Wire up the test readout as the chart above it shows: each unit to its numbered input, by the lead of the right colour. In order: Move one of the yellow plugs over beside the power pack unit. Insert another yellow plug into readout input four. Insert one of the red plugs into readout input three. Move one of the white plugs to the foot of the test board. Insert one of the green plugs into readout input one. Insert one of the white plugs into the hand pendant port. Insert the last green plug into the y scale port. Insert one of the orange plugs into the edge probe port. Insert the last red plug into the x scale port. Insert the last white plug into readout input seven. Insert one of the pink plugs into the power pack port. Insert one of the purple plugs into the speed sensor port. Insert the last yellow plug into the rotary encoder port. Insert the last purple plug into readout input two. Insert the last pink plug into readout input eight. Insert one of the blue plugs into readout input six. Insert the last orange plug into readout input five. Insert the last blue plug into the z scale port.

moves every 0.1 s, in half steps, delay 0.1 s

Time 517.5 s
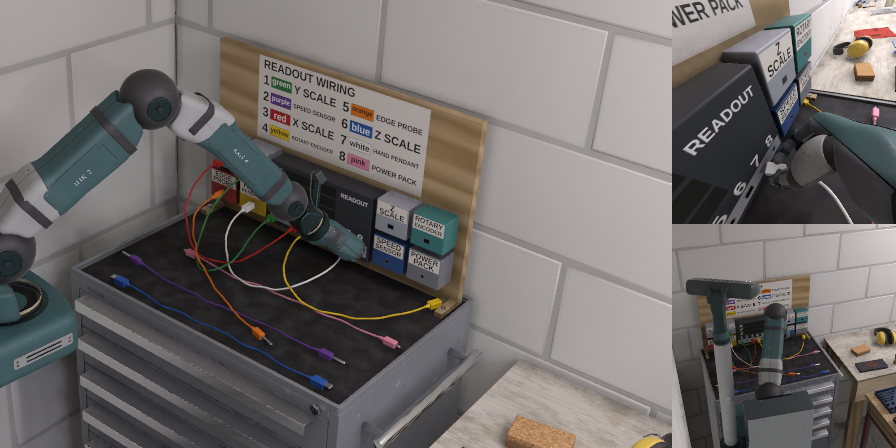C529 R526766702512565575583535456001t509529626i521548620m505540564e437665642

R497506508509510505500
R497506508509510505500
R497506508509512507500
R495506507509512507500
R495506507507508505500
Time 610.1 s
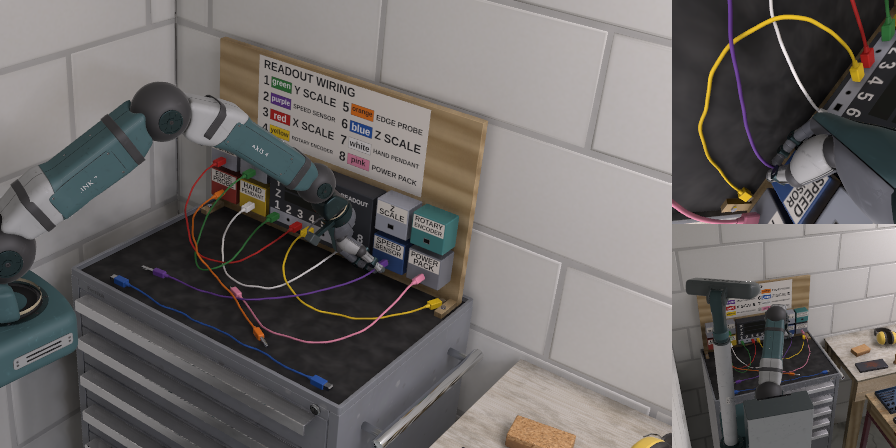C529 R540767689579557477478561576000t515531626i521545619m505540564e442671645

R509496511
R509496511
R509496511
hold
hold
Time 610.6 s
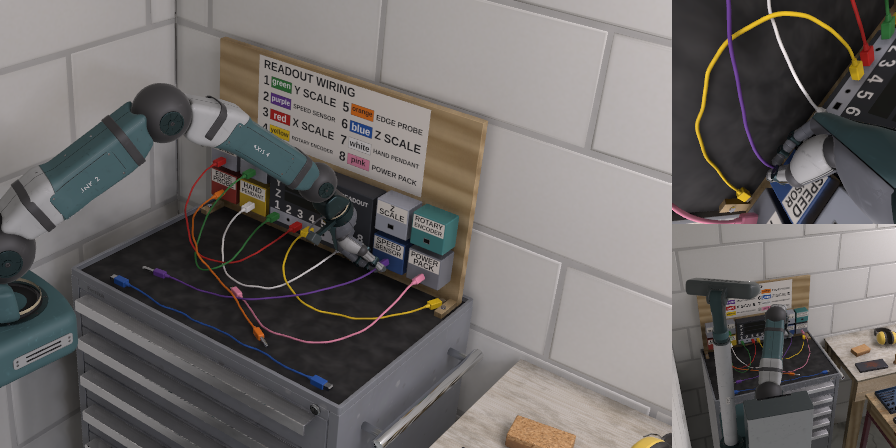C529 R540767689579557477478561576000t515531626i521545619m505540564e442672645

hold
R505496507
R503496504
R502496502
R500496500
R498496498
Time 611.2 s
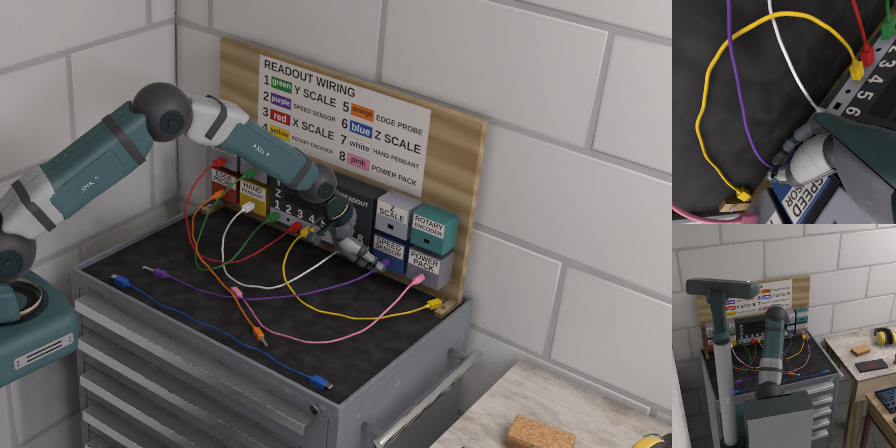C529 R540767689579557477478561576000t515532626i521545619m505540564e442671645

R495496495t499501497
R493496495t499497498
R493498493t499497498i499494496
Rt501501497
Rt502507497i500495497
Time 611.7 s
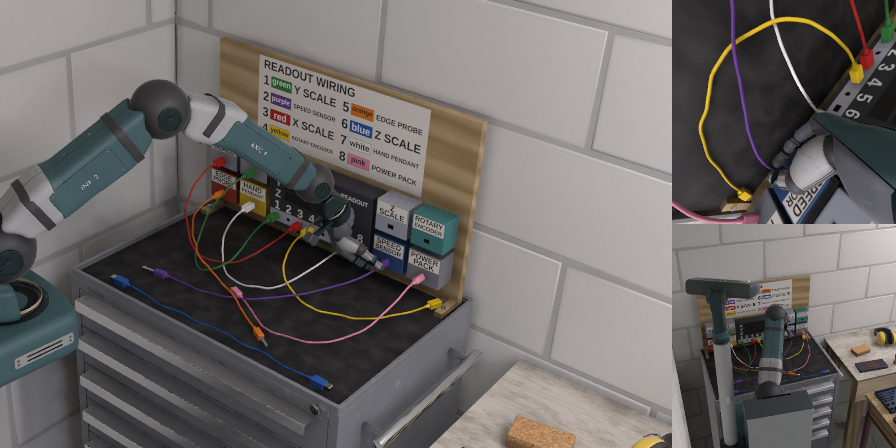C529 R539767688579557477478561576000t513529624i519544618m505540564e441670644

Rt503509499
Rt503507501i500495496
Rt502505501
Rt502505500i499495496
hold
